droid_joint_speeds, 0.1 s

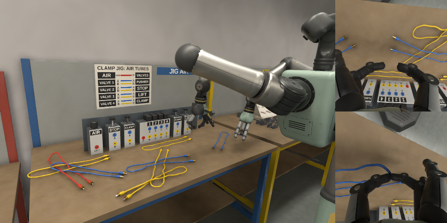R joints 114 31 -122 127 -53 2 66, 420 -82 110, 4 18 -98, -44 89 14, 0, tips 0 -11 131, 23 77 145, 0 6 133, -23 78 146. L joints 122 50 -117 122 -76 11 70, 473 251 189, 9 0 -100, -1 100 0, 24, tips 0 22 129, 23 -103 129, 0 -20 130, -23 -103 129. Torso joints 765. Base. Camera -257 938 527, 80 -54 -25, -55 -83 4

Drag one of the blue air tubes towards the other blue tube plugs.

[-0.30, -0.52, -0.05, -0.13, 0.10, -0.25, 0.15, 1.00, 0.000, 0.000, 0.000, 0.000, 0.000, 0.000, 0.000, 0.000, 0.000, 0.000, 0.000, 0.000, -0.01, 0.00, 0.00, 0.00, 0.00, -0.01, 0.00, 0.81, 0.000, 0.000, 0.000, 0.000, 0.000, 0.000, 0.000, 0.000, 0.000, 0.000, 0.000, 0.000, 0.003, 0.000, 0.000, 0.00]
